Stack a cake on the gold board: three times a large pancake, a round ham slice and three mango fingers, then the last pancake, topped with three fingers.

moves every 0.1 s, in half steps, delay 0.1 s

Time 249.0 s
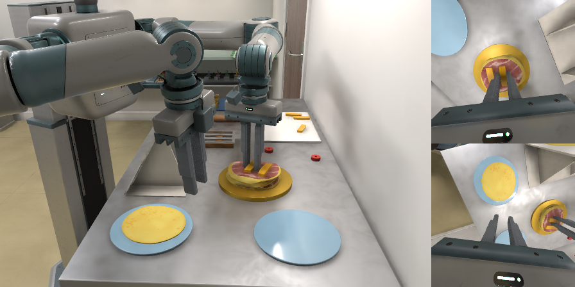C523 R490589406506599513546486587028e403532379 L522608460500600500411500546018e536537544

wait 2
L499498503500500500515
L499498503500500500506
hold
L499498503500500500496
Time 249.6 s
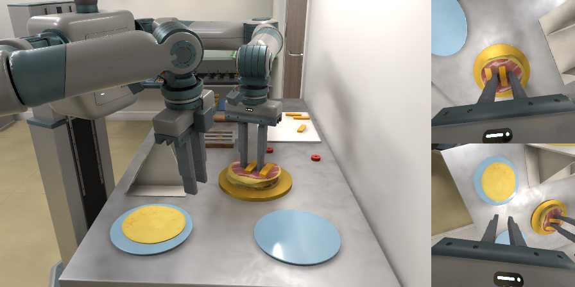C523 R490589406506599513546486587028e403532379 L522608460500600500411500546032e536537544

hold
L499498503500500500497
hold
hold
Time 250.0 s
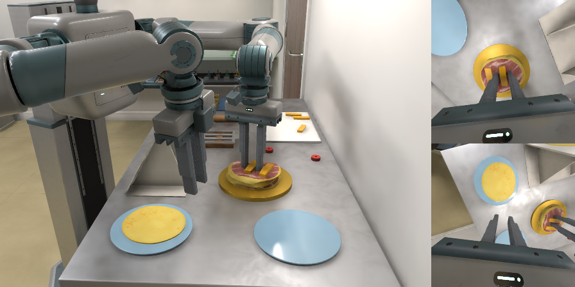C523 R490589406506599513546486587028e403532379 L522608460500600500411500546024e535537544

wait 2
L499494503
L499486503
L499476503
L499464503
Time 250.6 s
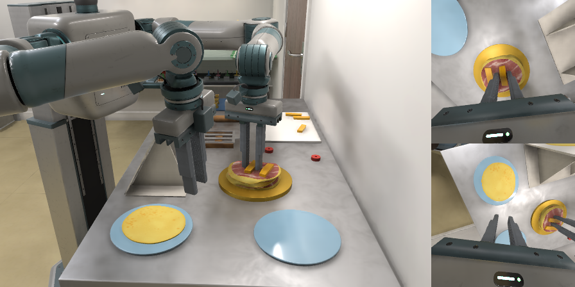C523 R490589406506599513546486587028e403532379 L522607460500600500411500546024e535537544

L499460503
L499462503
L499472503
hold
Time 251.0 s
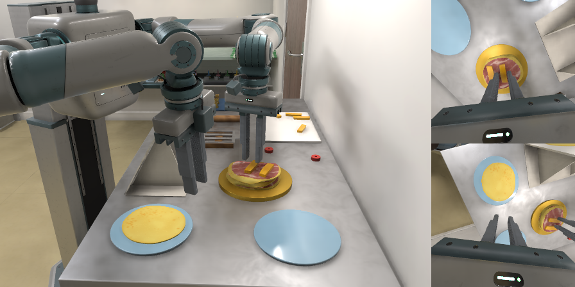C523 R490589406506599513546486587028e403532379 L522601460500600500411500546024e535534544

hold
hold
hold
L503498518500496500507
L507498538500494500500
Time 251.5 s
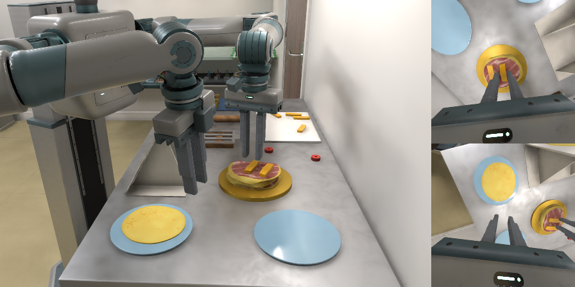C523 R490589406506599513546486587028e403532379 L522600460500600500411500546024e535533544

L517496567500488500500
L522496588500484500500
L529494609500478500500
L532494623500476500500
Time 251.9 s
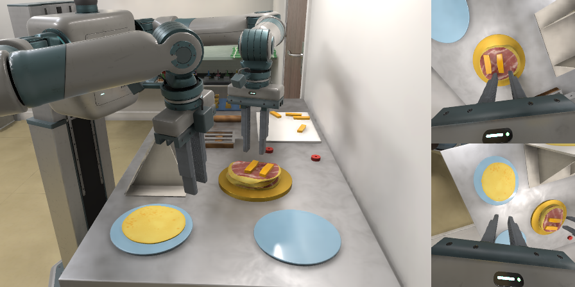C523 R490589406506599513546486587028e403532379 L525600470500600500409500541031e538533552

L535496631500474500500
L535496635500474500500e526496630
L535498635501472502500
L535496635501472502500
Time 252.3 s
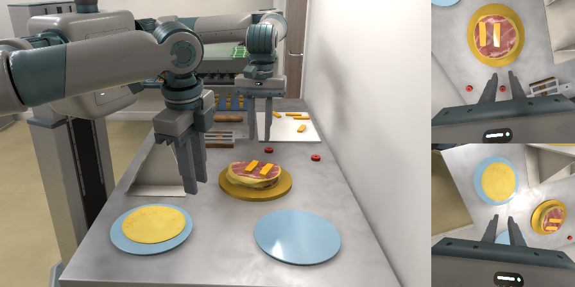C523 R490589406506599513546486587028e403532379 L531600489501600499404501527031e544532571

L537498634501472502500
L538498636501474502500
L537498634503474501500
L535496635503474501500
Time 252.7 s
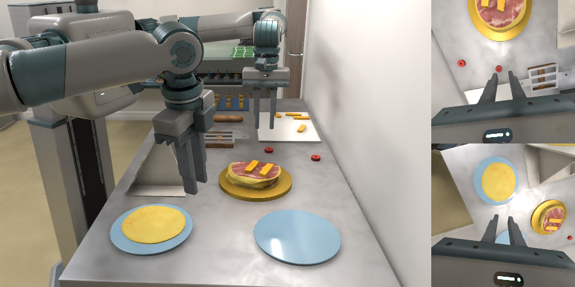C523 R490589406506599513546486587028e403532379 L537599513500600499401500511031e545533598

L534496633502472499500e482500627
L534496633500472500500
L535498635500472500500
L535498635500474500500
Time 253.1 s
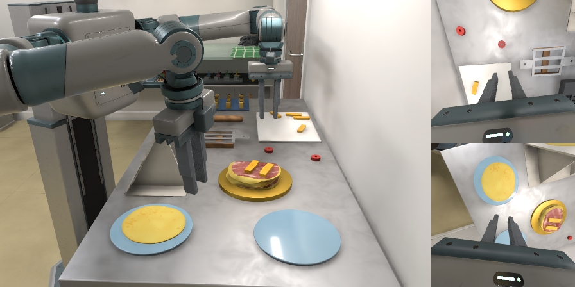C523 R490589406506599513546486587028e403532379 L543599533500600499400500496031e542533619

L535498635502474499500
L534498633502474499500
L534496633501474502500e447504611
L534496633501472502500
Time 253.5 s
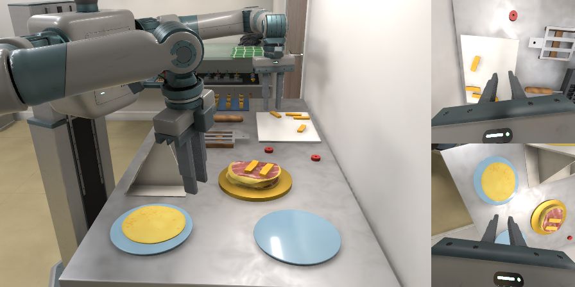C523 R490589407506599513546486587028e403532379 L548599552501600499401501484031e537534634

L533496629500472500500
L531502621502472499500
L527516606502478499500
L522534584502484499500
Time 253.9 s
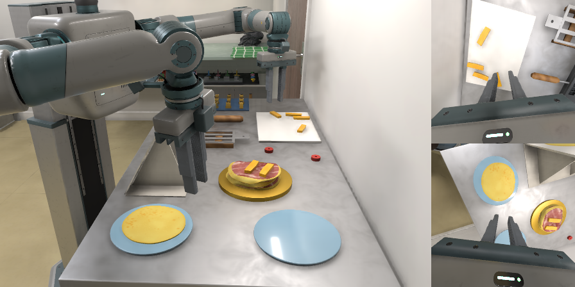C523 R490589407506599513546486587028e403533379 L554599571500600499405500469031e527535651

L515552557
L508562534
L503562516500498500500
L499554507
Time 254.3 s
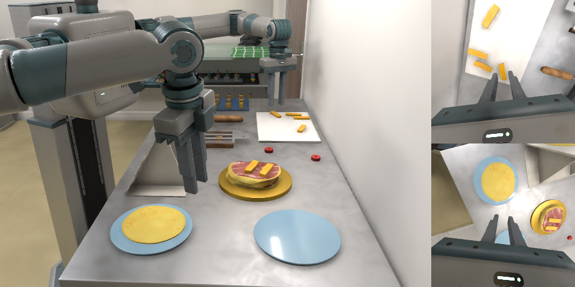C523 R490589407506599513546486587028e403533379 L556608581500600500407500464031e522540659

L499544503e503508497
L498536501
L497526499
L497518499
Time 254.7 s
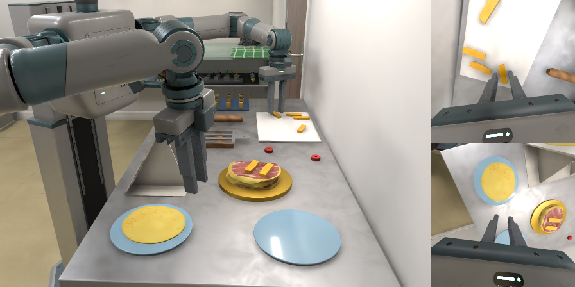C523 R490589407506599513546486587028e403532379 L557614581500600500407500464031e521541659

hold
hold
hold
hold
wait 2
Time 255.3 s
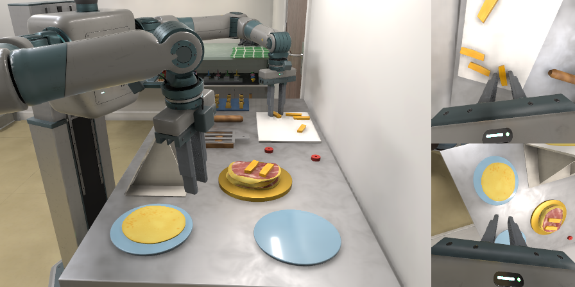C523 R490589407506599513546486587028e403532379 L556616581500600500407500464031e522541659

hold
L497498499
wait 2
L497498499500500500496
hold
L498498501500500500496
hold
L498498501500500500496
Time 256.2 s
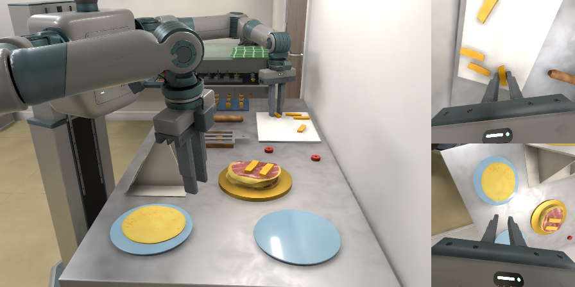C523 R490589407506599513546486587028e403532379 L556616581500600500407500464023e522541658

hold
L498498501500500500496
hold
L500498500500500500496
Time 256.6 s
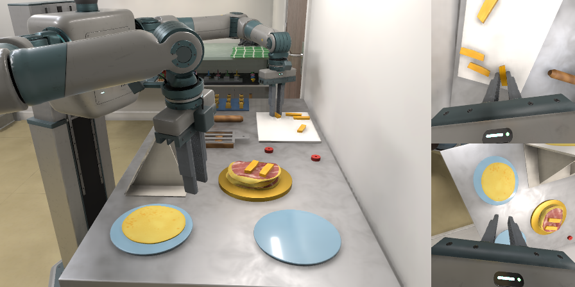C523 R490589407506599513546486587028e403532379 L556616581500600500407500464018e522541658

hold
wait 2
L498482501
L498462501
L497434499
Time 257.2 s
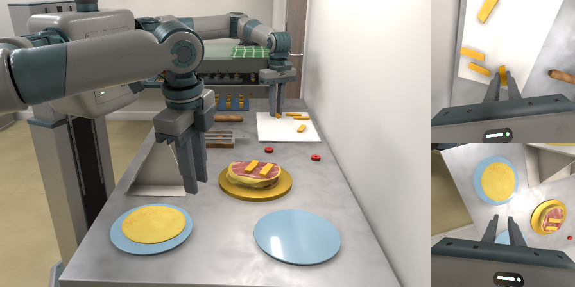C523 R490589407506599513546486587028e403532379 L557616581500600500407500464018e522541658

L496412495
L489402479502502499500
L480404457502506499500
L469428426502514499500e541470444
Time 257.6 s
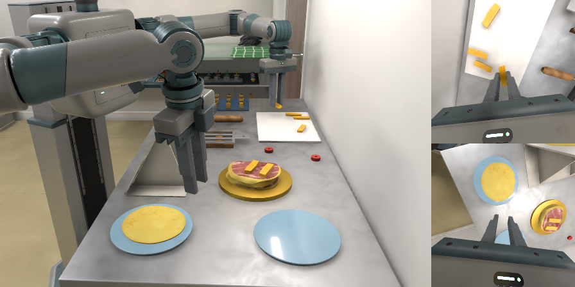C523 R490589407506599513546486587028e403532379 L556604580500600499407500464018e522538658

L461456402500522500500
L456478386501528502500
L453490377500528500500e560482399
L452496375500528500500
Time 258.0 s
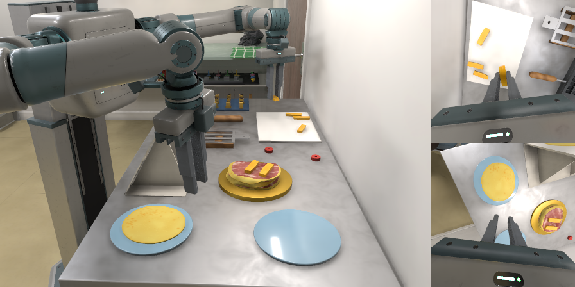C523 R490589407506599513546486587028e403532379 L551595564500600500403500475018e531534644

L451498373498528501500
L451498373498528501500
L451498373498528501500e545490375
L451498373498526501500
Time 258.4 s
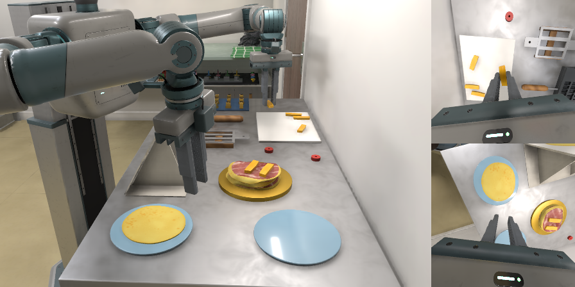C523 R490589407506599513546486587028e403532379 L544595547500600500401500488018e538532631

L449498374500528500500
L449496374500528500500
L451498373499528498500
L451498373497526499500e515492366
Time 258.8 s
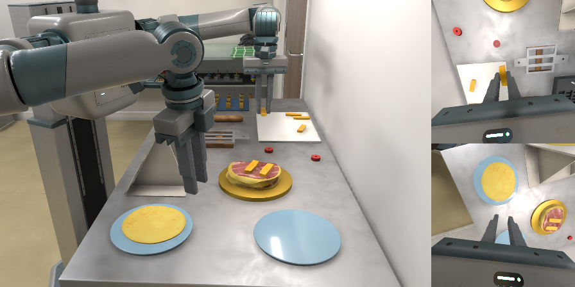C523 R490589407506599513546486587028e403532379 L537595527500600501400500503018e543530611

L453498372497526499500
L452496375498526501500
L452498375498528501500
L452498375498528501500
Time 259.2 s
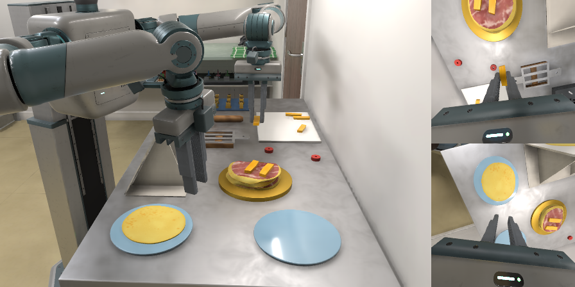C523 R490589406506599513546486587028e403532379 L530595506500600501402500517018e545529590

L453498377497528499500
L454498380497526499500
L458498390497524499500
L461498402497524499500
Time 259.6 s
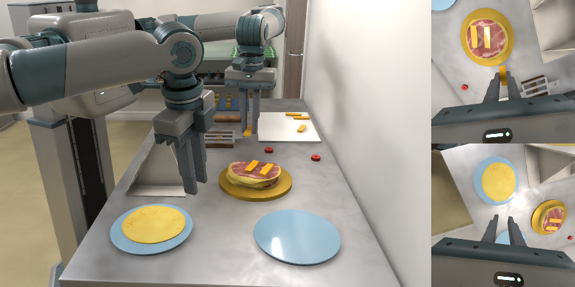C523 R490589406506599513546486587028e403532379 L521595484500600501406500534018e542529564

L466500414497524499500
L472510427499520498500
L477520440500514500500
L482534458
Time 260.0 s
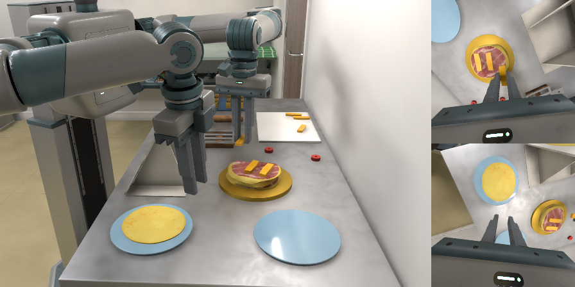C523 R490589406506599513546486587028e403532379 L517595472500600500410500544018e539530554

L488542472
L494544485
L497540493
L497534499e498516496
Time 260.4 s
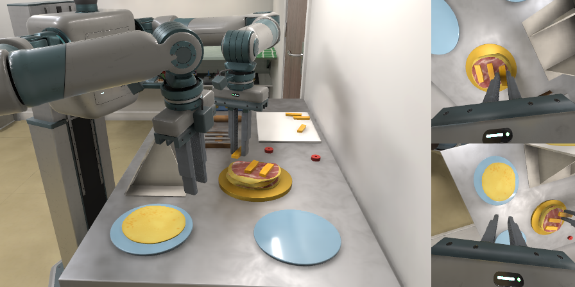C523 R490589406506599513546486587028e403532379 L515602465500600501411500547018e537534547

L498526501
L498518501
L499512503
hold
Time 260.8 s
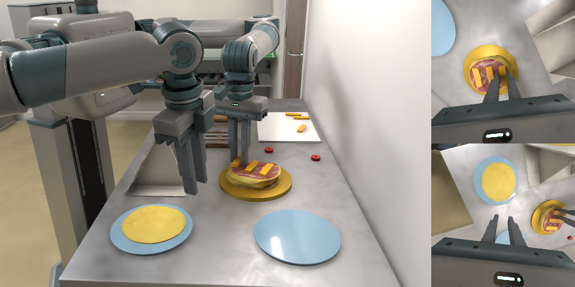C523 R490589406506599513546486587028e403533379 L515607465500600500412500547018e537536547

hold
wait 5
L500498504
hold
hold
